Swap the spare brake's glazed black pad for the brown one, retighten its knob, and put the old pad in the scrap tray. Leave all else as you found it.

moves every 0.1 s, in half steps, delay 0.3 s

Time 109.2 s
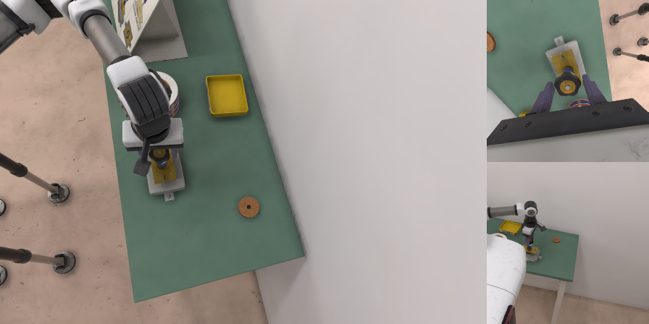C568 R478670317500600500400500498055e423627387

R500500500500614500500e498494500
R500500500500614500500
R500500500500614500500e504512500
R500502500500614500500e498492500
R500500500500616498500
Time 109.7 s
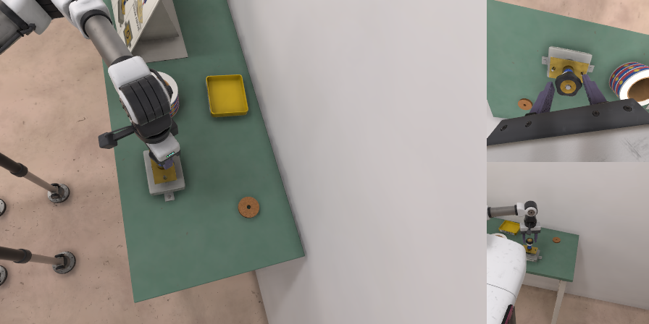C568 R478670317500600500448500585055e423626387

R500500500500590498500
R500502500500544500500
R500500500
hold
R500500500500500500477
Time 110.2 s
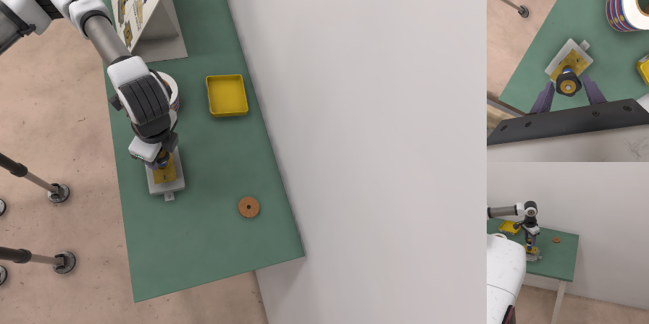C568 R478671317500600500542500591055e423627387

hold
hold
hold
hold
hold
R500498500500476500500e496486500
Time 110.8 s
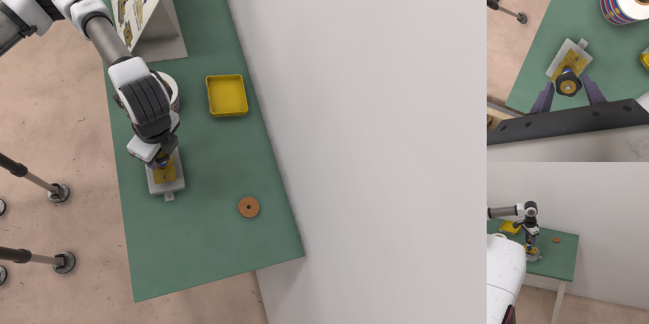C568 R478671317500600500547500588049e423628387

R500498500500430500500
R500498500500398500500
R500498500500388500500
R500498498500386500500
R500498498500386500500
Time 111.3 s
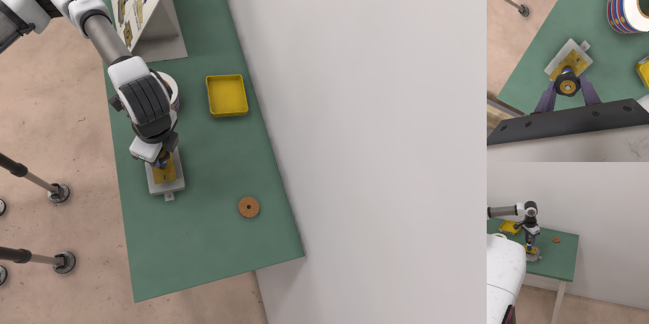C568 R478671317500600500526500597044e423625387

R500498498498386500500
R500498498498386500500
R500498498500384500500
R500498498498384500500e492474496
R500496498498386500500e498494500
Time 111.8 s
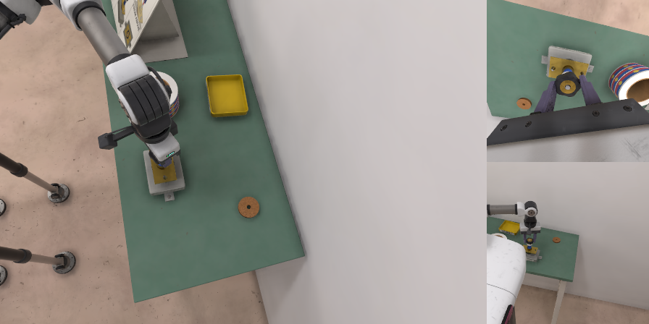C568 R478671317500600500438500578044e420617387

R500496498498386500500
R500496498498386500500e502506500
R500496498500386500500
R500496498500386500500e504508500
R500496498498386500500e502508502
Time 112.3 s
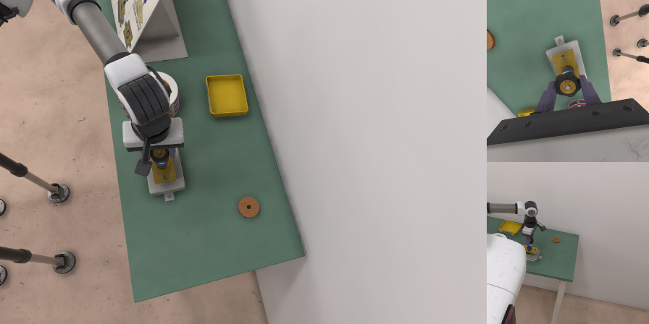C568 R478671317500600500403500475044e419611386

R500496498498386500500
R500496498500386500500e500498500
R500496498500384500500
R500496498498384500500e502508502
R500496500498386500500e502506500
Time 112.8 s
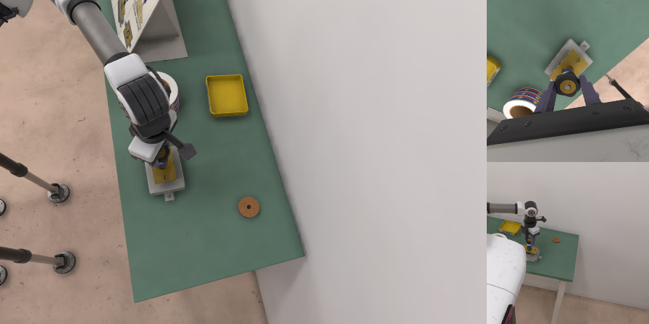C568 R478670317500600500463500407044e419611385

R500496500498386500500e502504500
R500494500498386500500e502502498
R500494500498386500500
R500494500498410500500
R500494500500454500500e498488496
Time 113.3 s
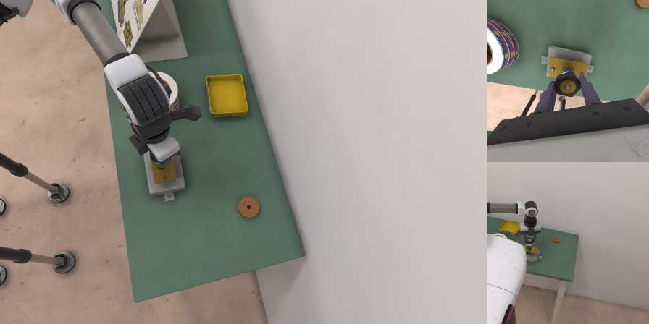C568 R478670317500600501570501429044e419612385

hold
hold
hold
R500494500500500500514
R500494500500500500511
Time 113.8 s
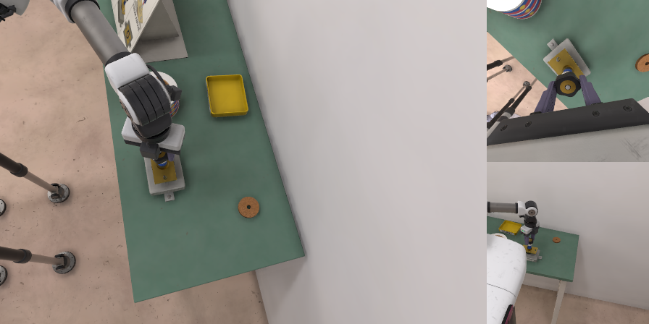C568 R478670317499600500598501483044e418610385

hold
hold
R500502500
hold
R500502500500526500500
R500502500500570500500
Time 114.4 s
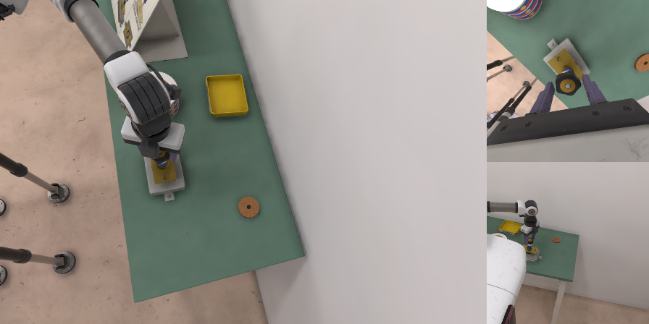C568 R478669317500600500598500483055e418610385

R500502500500602500500
R500500500500612500500
R498500500500614500500
R500500500500614500500
R500500500500614498500e508536506
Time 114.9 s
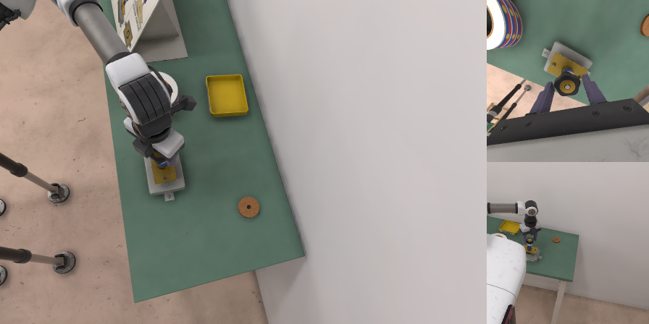C568 R478670317500600500576500435055e420614386

R500500500500614500500
R500502500500614500500
R500502500500614500500
R500502500500614500500e500506502
R500500500500614500500e498494500
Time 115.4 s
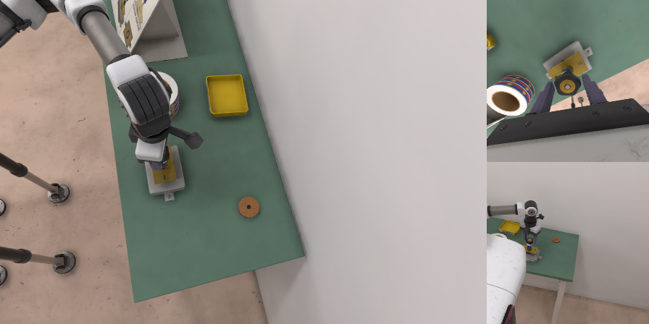C568 R478670317500600500492500400055e422622387

R500498500500614500500
R500500500500616500500e502508500
R500500500500616500500e498494500
R500500500500614500500
R500500500500614500500
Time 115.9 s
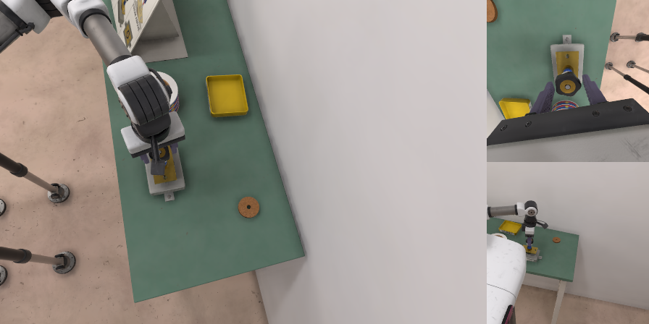C568 R478670317500600500406500467055e423625387

R500502500500614500500e498494500
R500502500500614500500
R500498500500614500500
R500500500500614500500e500494498
R500502500500614500500e496484500
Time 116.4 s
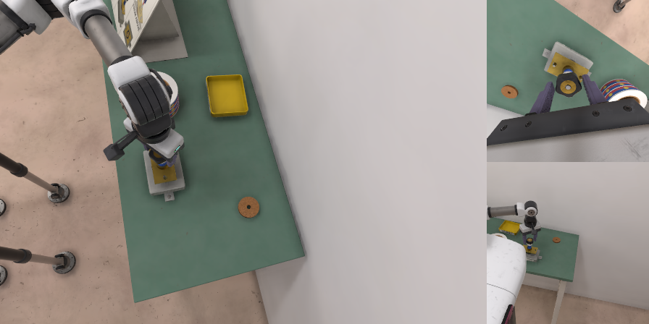C568 R478670317500600500418500557055e423626387

R498500500500614500500
R500500500500614500500
R502502500500590500500
R500500500500546500500
hold
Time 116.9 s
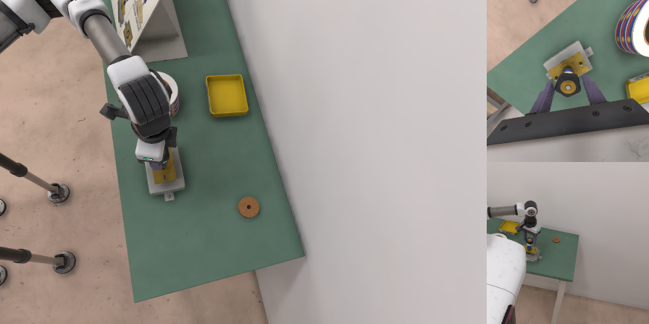C568 R478670317500600500508500600055e423626387

hold
R500500500500498500477
hold
hold
hold
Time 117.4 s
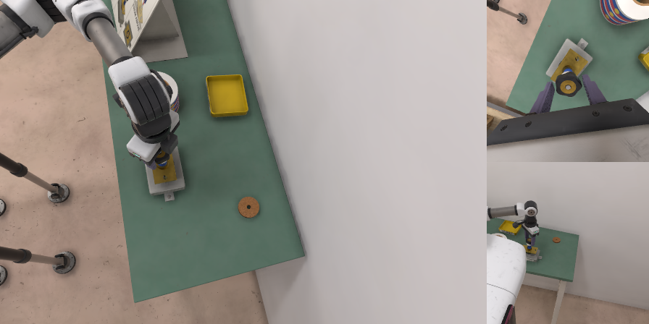C568 R478670317500600500547500588055e424629387

hold
hold
R500500500500476500500
R500500500500432500500
R500500500500398500500
R500498500500386500500
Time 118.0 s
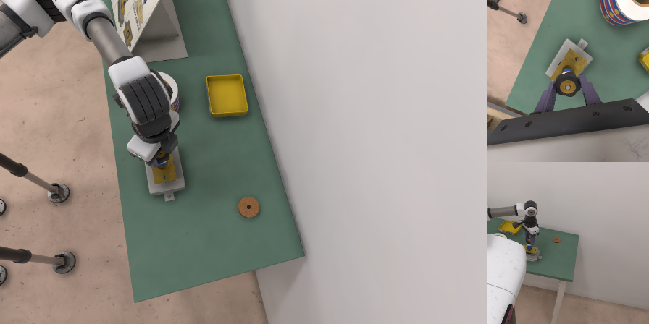C568 R478670317500600500547500588044e424629387

R500498498500386500500
R500498498500386500500
R500498500500386500500
R500498500500386502500
R500498500500386502500
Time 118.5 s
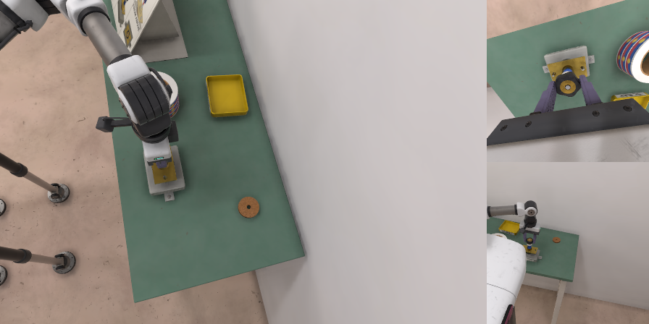C568 R478670317500600500465500594044e422623387

R500498500500384500500
R500496500500384500500
R500496500500386502500e498488496
R500496498498386500500
R500496498498386500500e498494498
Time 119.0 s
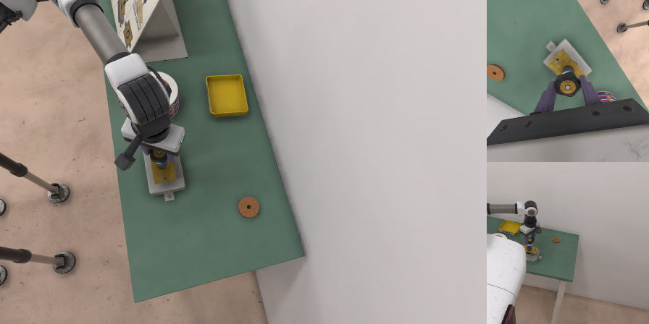C568 R478670317500600500404500527044e420614386

R500496500498386502500e502504500
R500496500498386500500e500500500
R500496500498386500500e502508502
R500496500498384500500
R500496500498384500500e502504500
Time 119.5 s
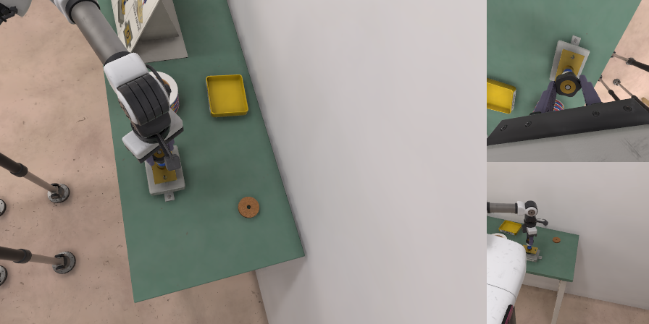C568 R478670317500600500436500423044e419612385

R500494500498386500500e500502500
R500494500498386500500e500502500
R500494498498386500500e500502500
R500494498498386500500e498496500
R500494500498386500500e500504502
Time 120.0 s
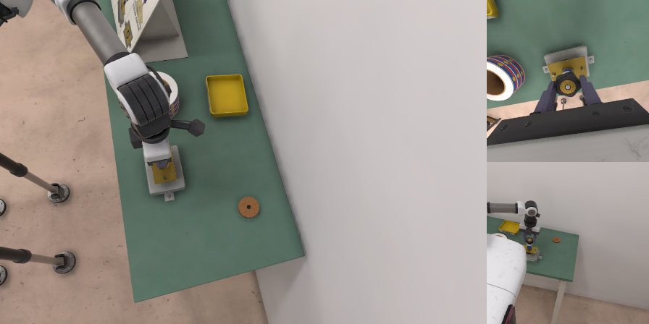C568 R478670317500600501525501403044e419612386

R500494500500410500500e500506504
R500494500500454500500
hold
hold
R500494500500500500515
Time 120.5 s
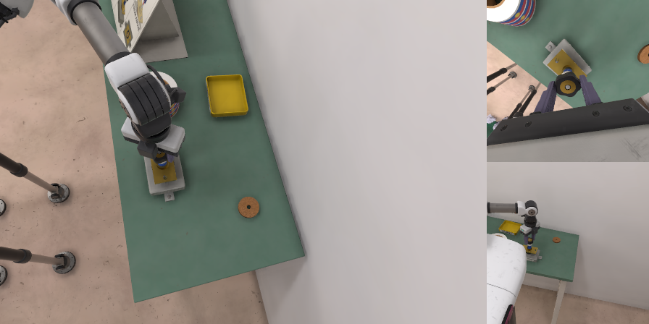C568 R478670317500600501597500477044e419612386

R500494500500500498511
hold
hold
R500500500500508502500
R500502500500546502500
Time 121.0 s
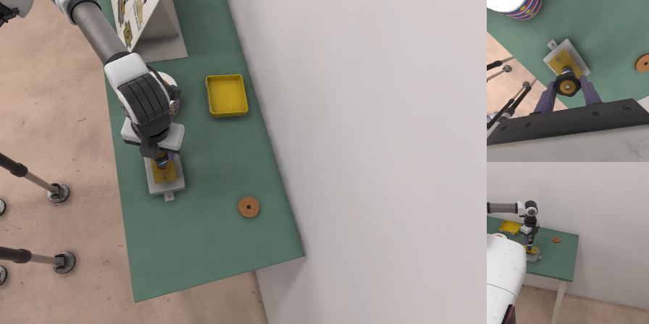C568 R478669317501600500598500483053e419612386

R500502500500588500500
R498502500500610500500
R498502500500614500500
R500502500500614500500
R500502500500614500500e510538504
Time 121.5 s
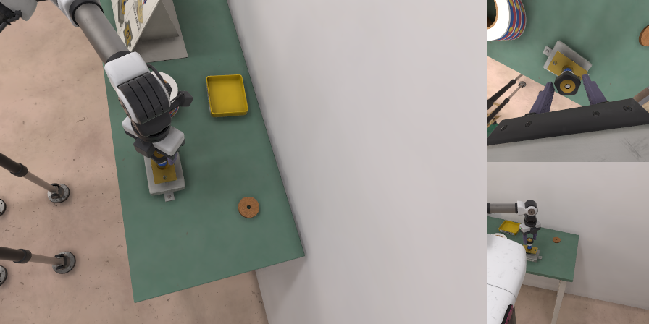C568 R478669317500600500582500443055e420615386

R500500500500614500500
R500500500500616500500
R500500500500616500500e502506500
R500500500500614498500e498494500
R500500500500614498500
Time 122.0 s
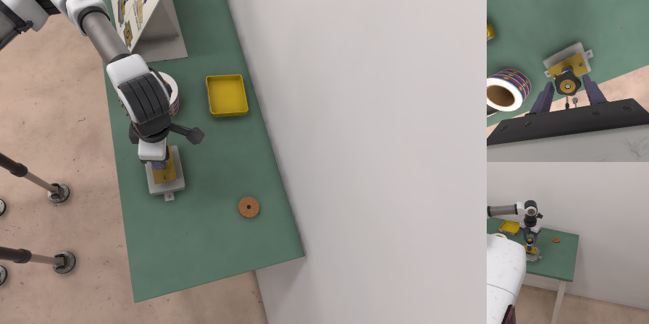C568 R478669317500600500492500400055e422624387

R500500500500614500500e504512500
R500502500500614500500e500496498
R500502500500614500500
R500500500500614500500
R502500500500614500500e500492498
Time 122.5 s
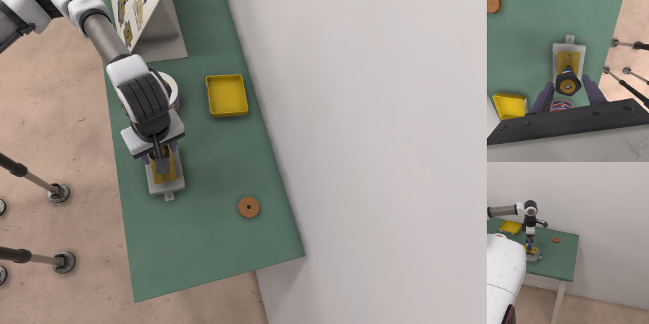C568 R478669317500600500415500448055e423626387

R500500500502614500500
R498500500502614500500e502504500
R500502498500614500500e500500500
R500502500500614500500e496488500
R500500500500614500500
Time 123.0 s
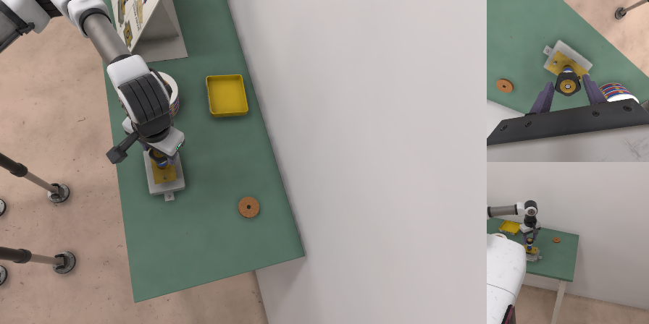C568 R478670317500600501418500557055e423625387

R500500500500616500500e502508500
R500500500500616500500e498492500
R500500500500606500500
R500500500500568500500
hold
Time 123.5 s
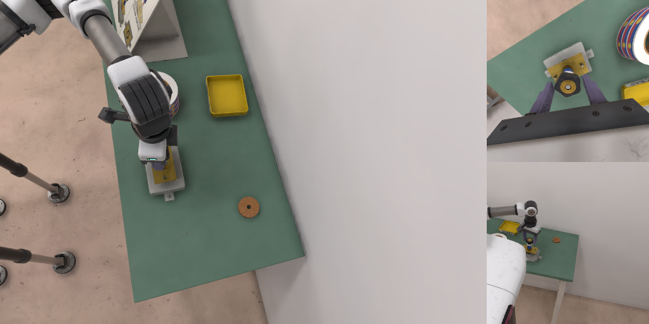C568 R478670317500600500498500600055e423626387

hold
R500498500500500500477
hold
R500500500
hold
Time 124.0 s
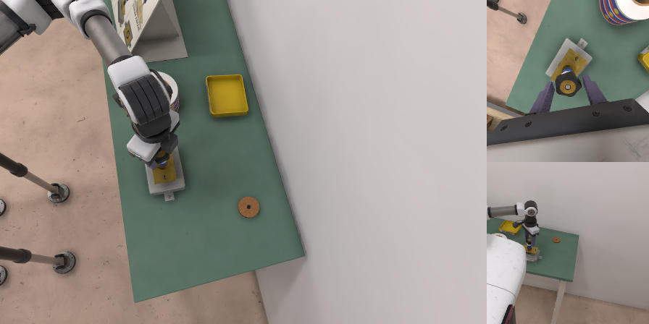C568 R478670317500600500547500588055e423626387

hold
hold
R500500500500492500500
R500500500500454500500
R500500500500414500500
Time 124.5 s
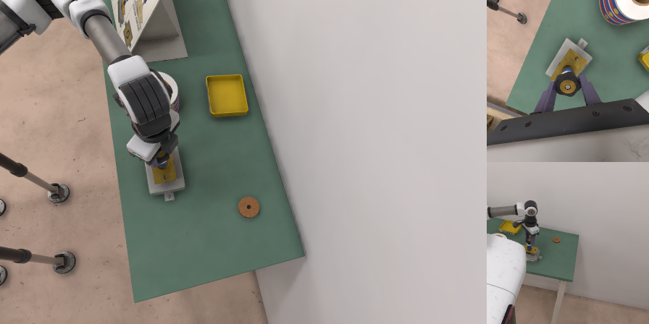C568 R478670317500600500547500588045e423626387

R500500500500396500500
R500500500500392500500
R500500500500390500500e490464496
R500498500500390500500
R500498500500390500500
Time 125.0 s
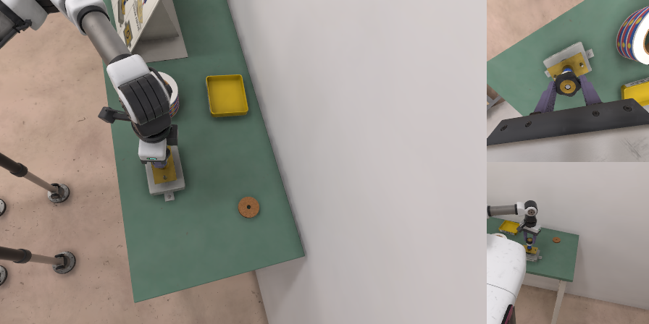C568 R478670317500600500498500600045e422623387

R500498498500390500500
R500498498500390500500
R500498498500390500500e498494500
R500498498500390500500
R500498498498390500500e500502500
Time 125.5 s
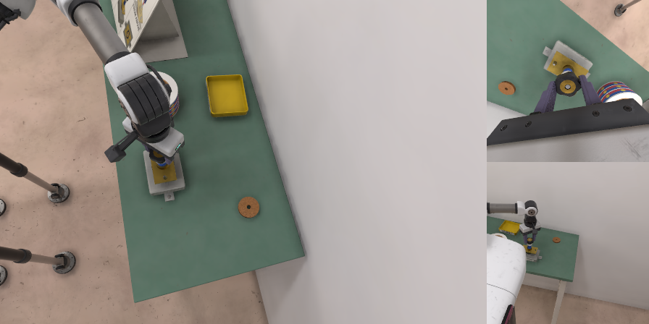C568 R478670317500600500410500543045e419614386

R500498498498390500500e500502500
R500496498498392502500e500500500
R500496498498392500500e502508502
R500496498498390500500
R500496498498390500500e500500500
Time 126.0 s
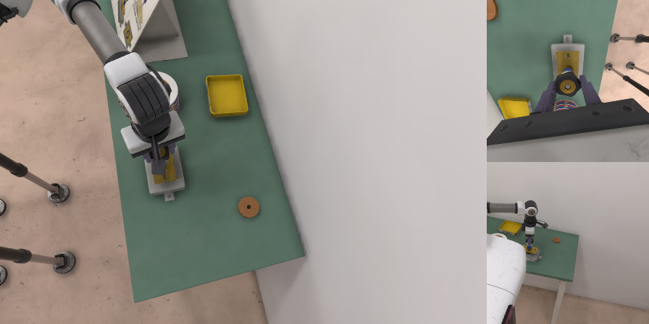C568 R478670317500600501411500455045e419612386

R502496498498390500500e502504500
R502496498498390500500e500500500
R502496498498390500500e502506502
R502496500498390500500
R502496500498390500500e498498500
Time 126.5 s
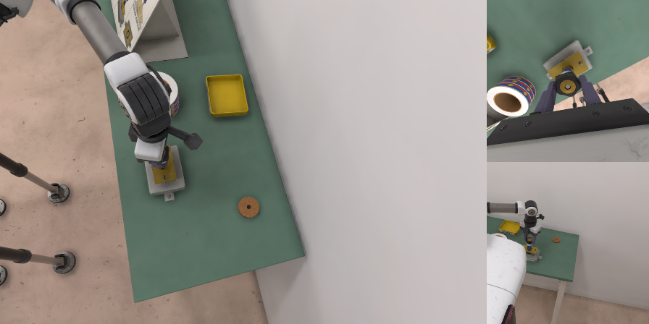C568 R478670317500600501489501401045e419612385

R502496500498390500500e500506502
R502494500498390500500e498502502
R502494500500390498500e500506502
R502494500500390498500
R502494500500390500500
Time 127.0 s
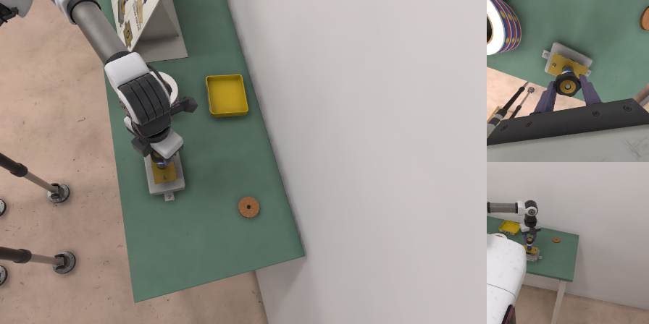C568 R478670317500600500578501438045e419612385

R500494500500396500500e490466492
R500498500500434500500
R500500500500476500500
hold
hold
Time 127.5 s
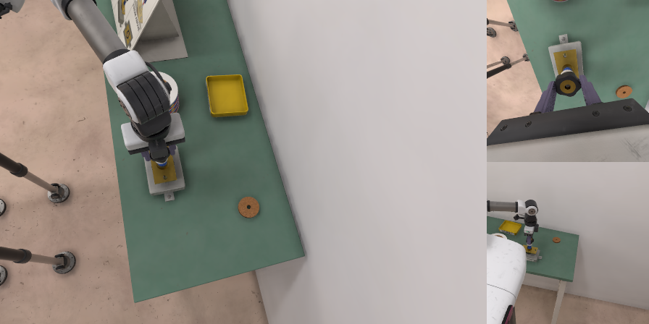C568 R478669317500600500593500537045e418608384

R500486500
R500474500
R500468500
R500474502
R500484500
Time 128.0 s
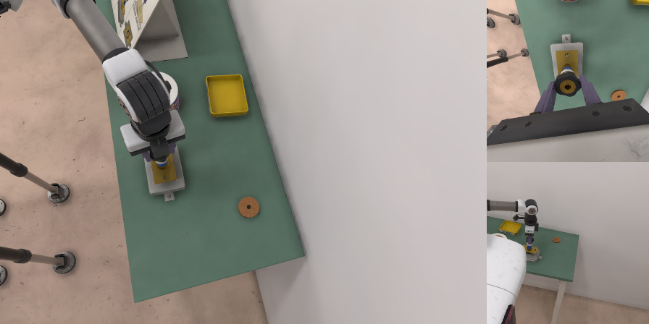C568 R478667317500600500591500541044e418606384

R500494500
hold
hold
R506486514500514500500
R516476528500532500500
R532492552500548500500
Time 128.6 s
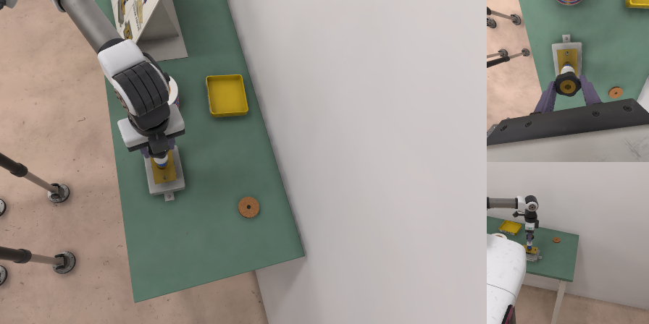C568 R478662317500600500591500541044e417604383

R543520572500560500500
R547546580500568500500
R545564578500572498500
R541576570502572498500
R537586562502572498500
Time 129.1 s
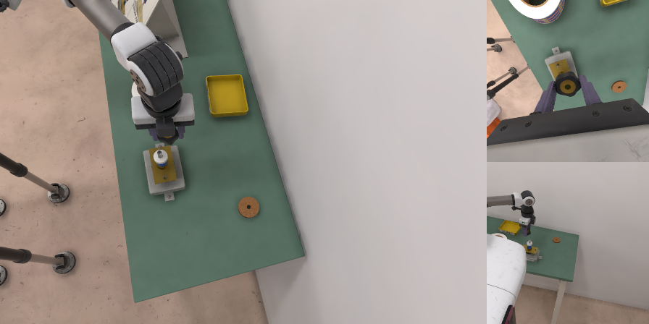C568 R484661327500600500600500510044e416609386

R530594550500572498500
R522598538500566498500
R514588522500542498500e506558506
R506570508502518500500
R502550502
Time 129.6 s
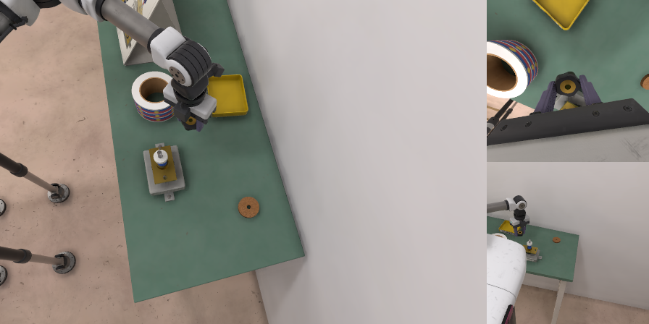C568 R495682344500600500585500447044e417626391

R500536500
R500518500
R500506500
hold
hold
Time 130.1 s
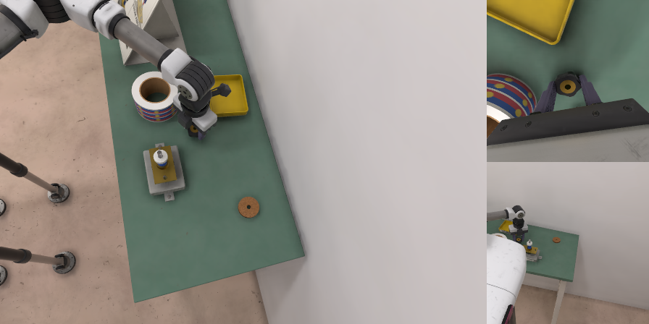C568 R497699347500600500573500431044e418636392

R500500500
R500500500500500500518
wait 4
R500498500
R500494500
R500476500
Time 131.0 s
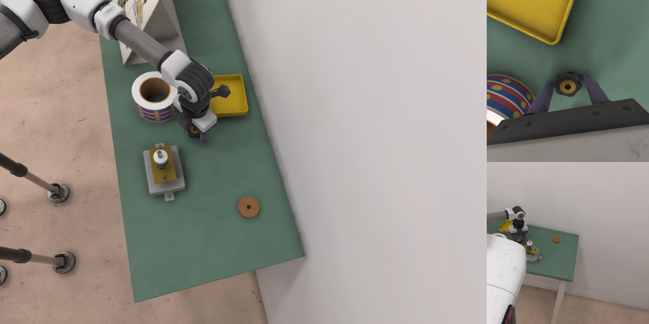C568 R497700347500600500573500431063e418636392

R500452500498504498500
R500426494492532486500
R500408488486560476500
R496400480486574468500
R490402470488578464485
